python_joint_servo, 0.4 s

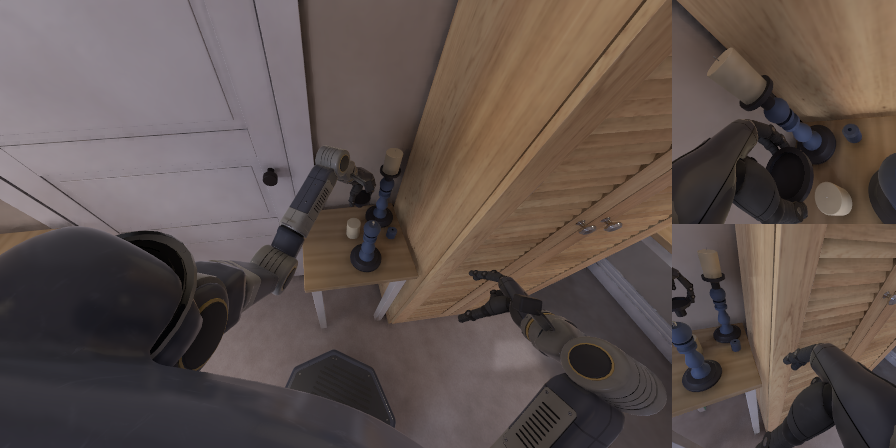R joints -4 -7 26 131 33 -88 10, 382 -188 983, 9 49 -87, 98 -18 0, 96, tips 15 -12 123, 23 106 124, 6 106 125, -10 40 66, -22 39 60. L joints 11 39 -18 73 22 -74 -16, 625 157 933, 1 0 -100, -92 39 -1, 65, tips 15 -4 124, 24 -84 126, 6 -85 125, -10 -42 56, -22 -41 51. Torso joints 643. Base. Camera 101 29 1495, 55 23 -80, 39 -92 0
right.servo_j([-0.078, -0.119, 0.456, 2.291, 0.575, -1.535, 0.173])
right.gripper.move(0.096)
right.move_thumb(0.015, -0.012, 0.123)
right.move_index(0.023, 0.106, 0.124)
right.move_middle(0.006, 0.106, 0.125)
right.move_ring(-0.010, 0.040, 0.066)
right.move_little(-0.022, 0.039, 0.060)
left.servo_j([0.198, 0.677, -0.305, 1.277, 0.378, -1.288, -0.283])
left.gripper.move(0.065)
left.move_thumb(0.015, -0.004, 0.124)
left.move_index(0.024, -0.084, 0.126)
left.move_middle(0.006, -0.085, 0.125)
left.move_ring(-0.010, -0.042, 0.056)
left.move_little(-0.022, -0.041, 0.051)
torso.move(0.643)
base.move(0.000, 0.000, 0.000)

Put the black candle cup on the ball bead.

right.move_ring(-0.010, 0.040, 0.067)
right.move_little(-0.021, 0.039, 0.060)
left.servo_j([0.136, 0.640, -0.333, 1.622, 0.318, -1.572, -0.095])
left.gripper.move(0.051)
left.move_thumb(0.015, -0.022, 0.124)
left.move_index(0.024, -0.076, 0.125)
left.move_middle(0.006, -0.076, 0.124)
left.move_ring(-0.010, -0.042, 0.057)
